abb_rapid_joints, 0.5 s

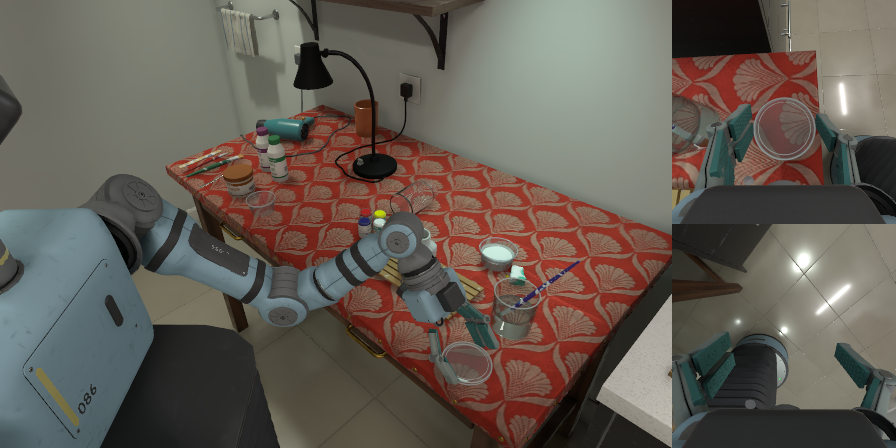R joints 70 0 45 0 -115 0, 553 -212 67, 0 0 -100, 0 -100 0, 120. L joints 39 7 90 29 -100 -37, 552 170 32, 45 -36 -82, -70 -71 -8, 80. Torso joints 189. Camera 417 -304 651, -10 80 -59, 99 7 -7
T_ROB_R: MoveAbsJ [69.6,0.0,45.5,0.0,-115.1,0.0], vmax, fine, tool0;
T_ROB_R: g_MoveTo 119.9;
T_ROB_L: MoveAbsJ [39.1,7.2,90.4,28.5,-99.6,-36.8], vmax, fine, tool0;
T_ROB_L: g_MoveTo 79.5;
Set_torso [188.9];

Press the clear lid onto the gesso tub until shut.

T_ROB_R: MoveAbsJ [69.7,0.0,45.3,0.0,-115.0,0.0], vmax, fine, tool0;
T_ROB_L: MoveAbsJ [45.9,14.9,96.3,27.1,-111.6,-18.8], vmax, fine, tool0;
T_ROB_L: g_MoveTo 69.3;
